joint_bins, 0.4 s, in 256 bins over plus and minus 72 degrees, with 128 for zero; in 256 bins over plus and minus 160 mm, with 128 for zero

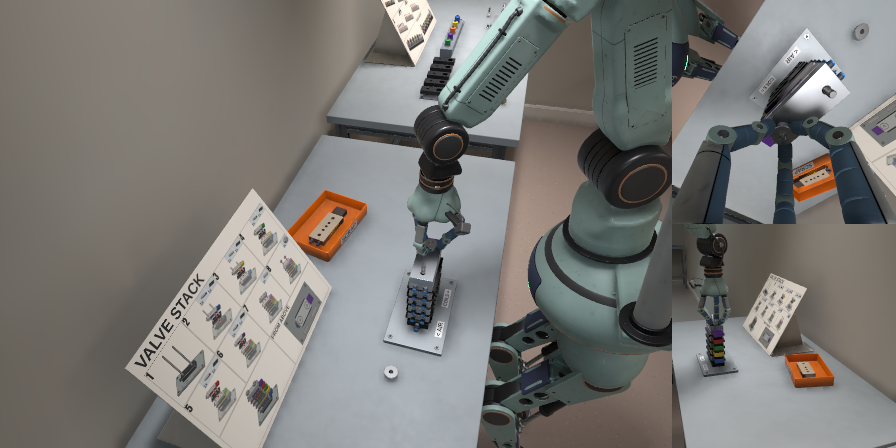R joints -24 4 134 -5 35 16, 286 131 178, 0 0 -100, 98 21 0, 20, tips 0 -19 146, 15 8 146, -15 10 146. Torso joints 282. Base. Camera 208 827 887, 27 -68 -68, -95 -31 -6

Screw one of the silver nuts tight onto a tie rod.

128 128 128 128 128 128 59 128 110 134 149 138 137 109 144 139 128 128 128 128
